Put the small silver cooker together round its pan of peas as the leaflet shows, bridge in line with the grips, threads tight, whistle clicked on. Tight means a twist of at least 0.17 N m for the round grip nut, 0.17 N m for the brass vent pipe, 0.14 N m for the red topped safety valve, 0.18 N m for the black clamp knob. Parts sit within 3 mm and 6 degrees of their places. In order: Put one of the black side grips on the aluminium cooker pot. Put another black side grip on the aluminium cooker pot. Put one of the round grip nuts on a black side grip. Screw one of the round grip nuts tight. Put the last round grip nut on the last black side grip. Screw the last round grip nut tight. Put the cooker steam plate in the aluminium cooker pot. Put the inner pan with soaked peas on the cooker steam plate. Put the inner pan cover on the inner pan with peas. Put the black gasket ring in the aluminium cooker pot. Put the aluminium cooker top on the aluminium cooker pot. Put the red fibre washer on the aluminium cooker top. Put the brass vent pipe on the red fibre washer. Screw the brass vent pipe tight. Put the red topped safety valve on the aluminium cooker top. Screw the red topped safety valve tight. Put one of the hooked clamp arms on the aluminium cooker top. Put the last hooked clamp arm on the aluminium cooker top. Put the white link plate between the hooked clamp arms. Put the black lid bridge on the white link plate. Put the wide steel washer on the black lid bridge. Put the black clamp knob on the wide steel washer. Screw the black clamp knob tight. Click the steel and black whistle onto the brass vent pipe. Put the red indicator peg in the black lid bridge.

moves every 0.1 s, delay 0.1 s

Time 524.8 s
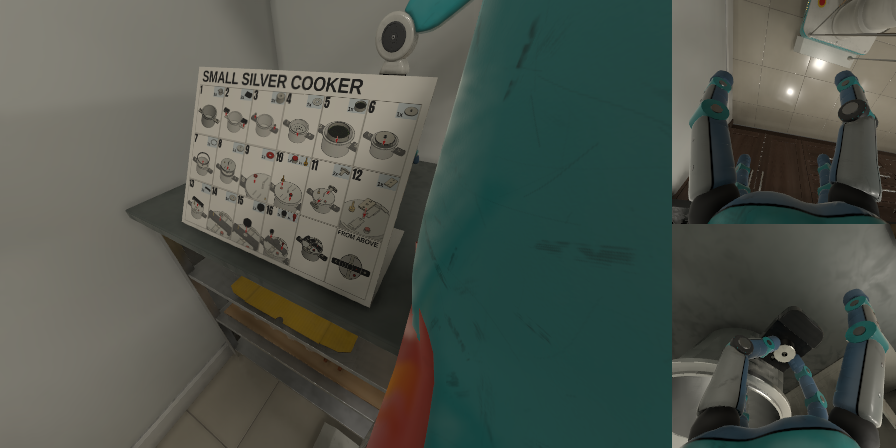C538 R527550381500600500444501417017t500485622i579500620m500515623r420500620e579455352 L413532193500600499587501550126t500573623i573500623m500427623r427500623e405465122 E440538

R500498499500524500500i496500502r503500501
R500499500500493500500
Rr502500501
hold
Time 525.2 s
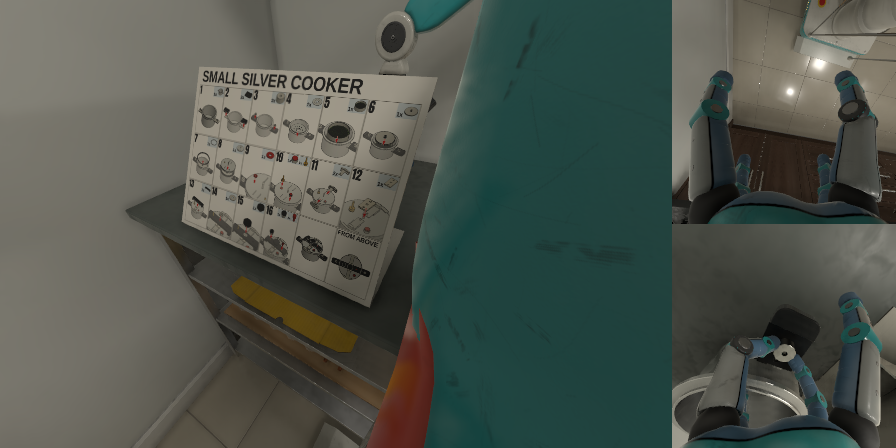C538 R527550381501600500432501426017t500485623i576500622m500515623r423500621e579455352 L413532192500600499587501550126t500573623i573500623m500427623r427500623e405465122 E440538

hold
hold
R501499500500503500500
R501499500500505500500
R501499500500506500500
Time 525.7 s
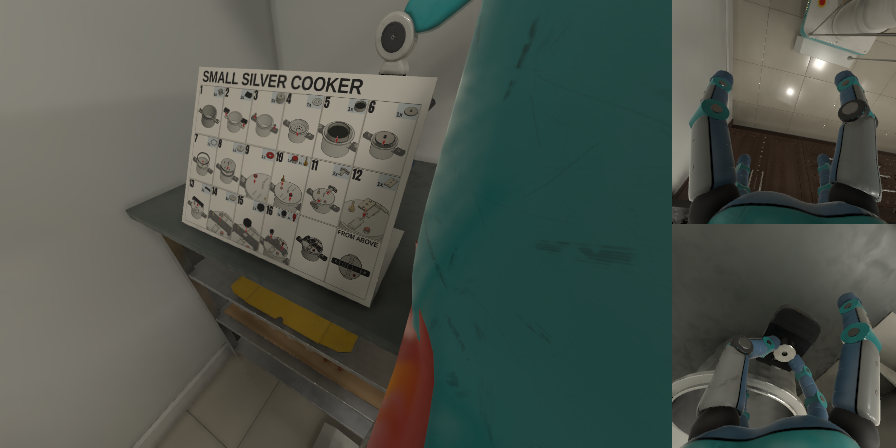C538 R526549382501600500431501427017t500485623i575500622m500515623r424500622e578454353 L414531192500600499586501550126t500573623i573500623m500427623r427500623e406464122 E440538

R501499500500506500500
R501498500500506500500
R501498500500505500500
R501499500500500500500
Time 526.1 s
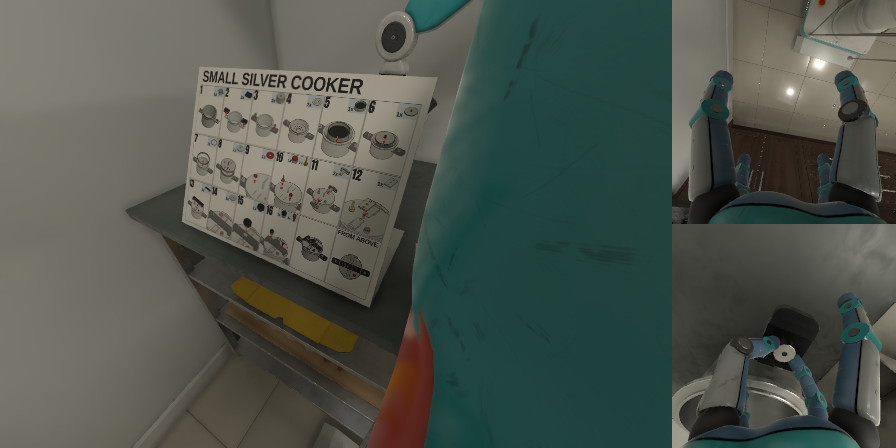C538 R527550381501600500426501433018t500485623i575500622m500515623r425500622e579455352 L413532193500600499587501550126t500573623i573500623m500427623r427500623e405465122 E440538

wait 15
Rt500506498m500491496
Rt500501500m500499500
Rt500499500m500501500
Rt500497500m500502500
R500499500t500496499m500503499
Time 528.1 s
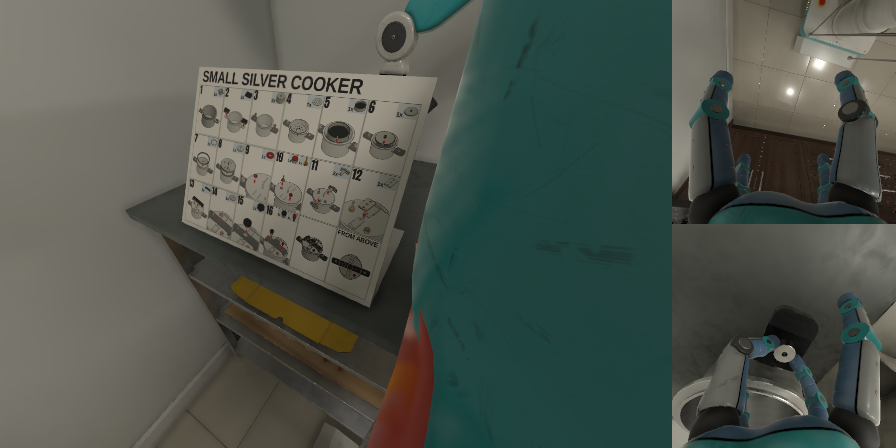C538 R527550381501600500426501433020t500484623i575500622m500517624r425500622e579455352 L413532193500600499587501550126t500573623i573500623m500427623r427500623e405465122 E440538

hold
Rm500502500
Rt500499500i507500497m500502500r493500497
Rt500499501i512500494r487500493
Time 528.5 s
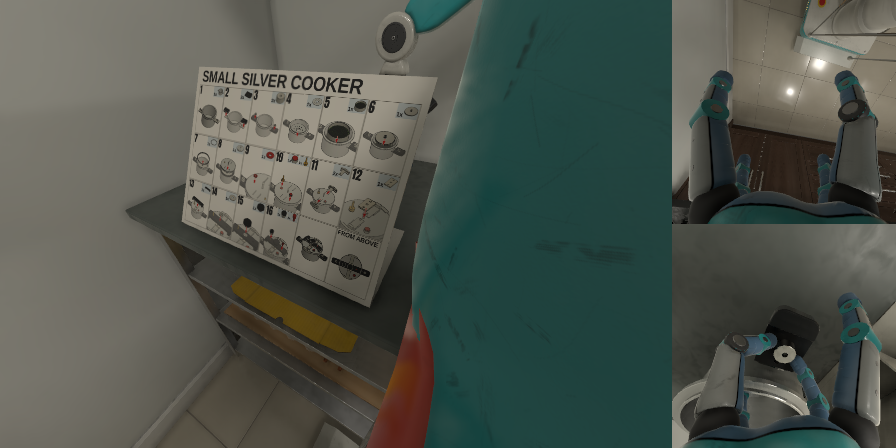C538 R527550381501600500426501433026t500480622i575500622m500520623r425500622e579455352 L413532193500600499587501550126t500573623i573500623m500427623r427500623e405465122 E440538

Ri514500491r487500492
Ri513500491r490500493
Rr491500493
Ri507500494r492500494
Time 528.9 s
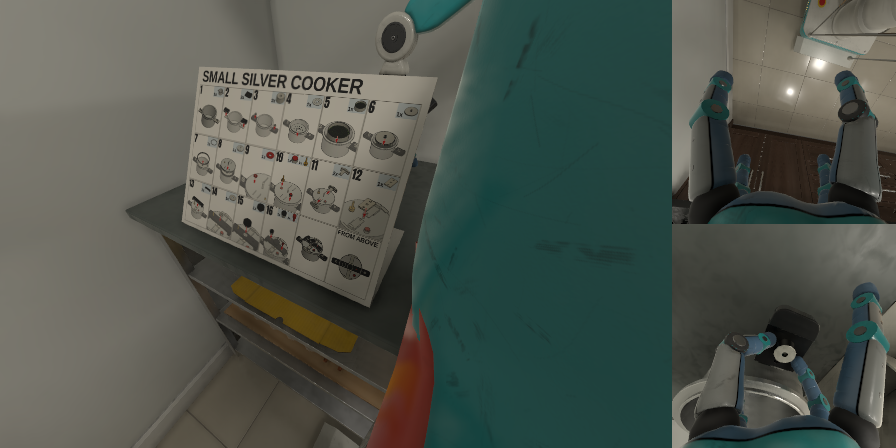C538 R527550381501600500426501433029t500479623i588500615m500521623r412500615e579455352 L413532193500600499587501550126t500573623i573500623m500427623r427500623e405465122 E440538

R500497499i504500496
R500495499
R500492499
R501489499i501500500
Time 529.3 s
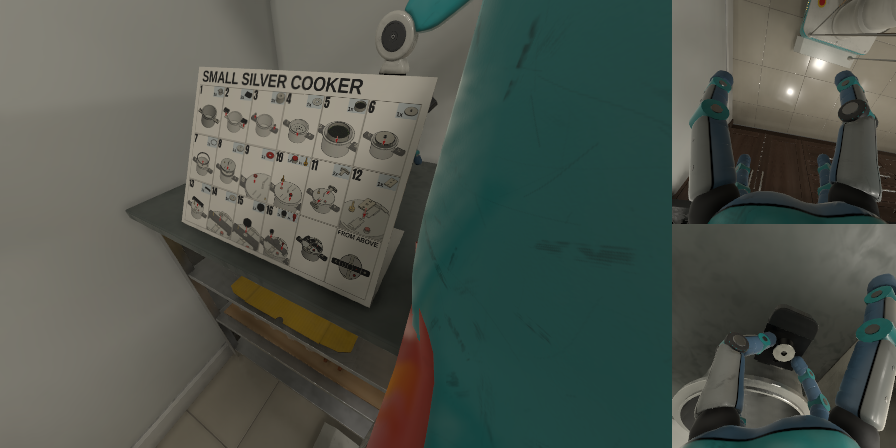C538 R527550381501600500426501433029t500479623i595500609m500521623r404500609e579454351 L413532193500600499587501550126t500573623i573500623m500427623r427500623e405465122 E440538

R501487500
R500487500500501500500
R500487500500505500500
R501488500500509500500
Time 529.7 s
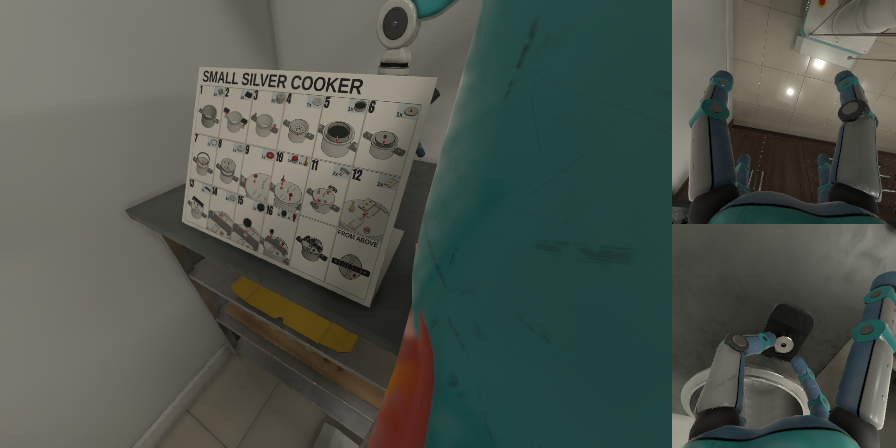C538 R527545381501600500425501433029t500479623i596500608m500521623r404500609e579450350 L413532193500600499587501550126t500573623i573500623m500427623r427500623e405465122 E440538

R501488500500512500500
R501489500499514500500
R501491500499514500500
R500493500500511500500
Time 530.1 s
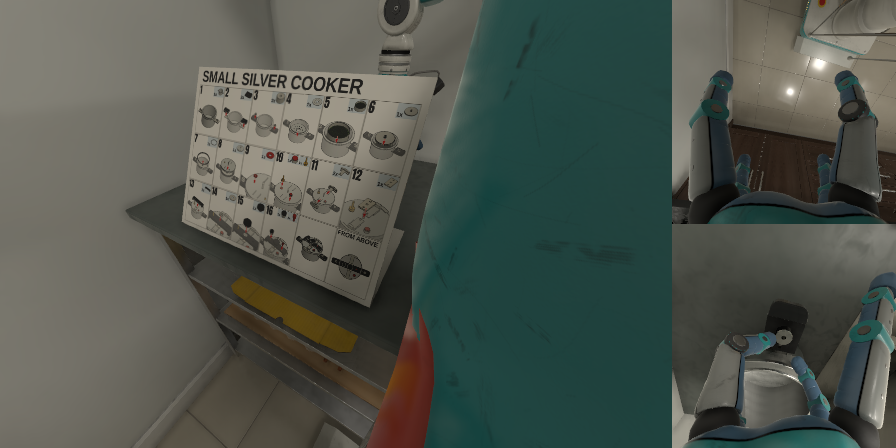C538 R527541381501600500415500447029t500479623i596500609m500521623r404500609e578446349 L413532193500600499587501550126t500573623i573500623m500427623r427500623e405465122 E440538

R500496499500507500500
hold
hold
hold
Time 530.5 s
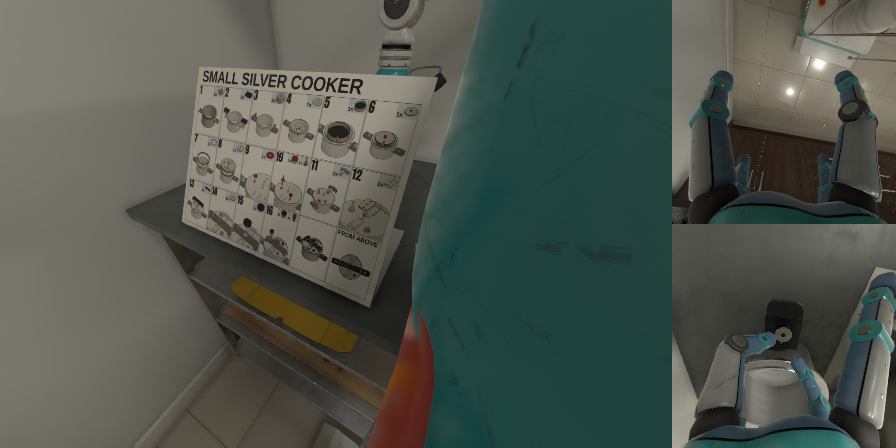C538 R527539381501600499410500457029t500479623i596500609m500521623r404500609e578445349 L413532193500600499587501550126t500573623i573500623m500427623r427500623e405465122 E440538

R500498500t500494502i498500502m500507502r503500502
Rt500478505i491500507m500522505r510500507
Rt500464503i483500511m500540503r517500511
Rt500458498i480500512m500544498r519500511
Ri484500508m500533495r515500508
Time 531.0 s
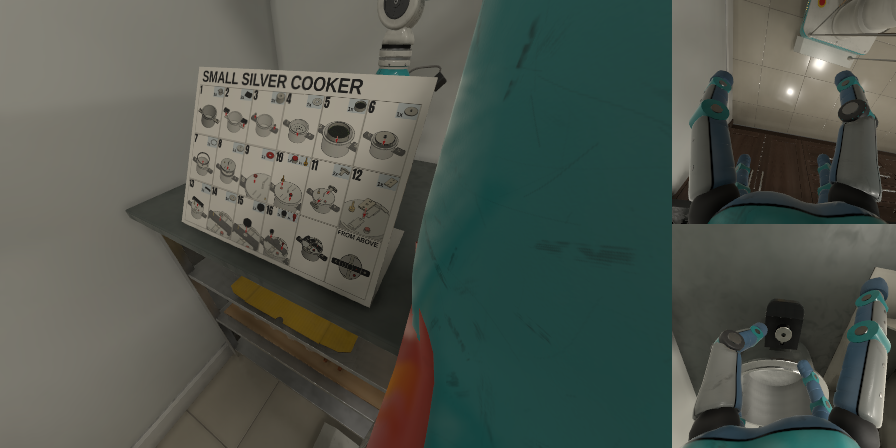C538 R527539381501600499410500457067t500460628i588500615m500539628r412500615e578445349 L413532193500600499587501550126t500573623i573500623m500427623r427500623e405465122 E440538

Rt500481496
Ri496500502m500508498
hold
hold
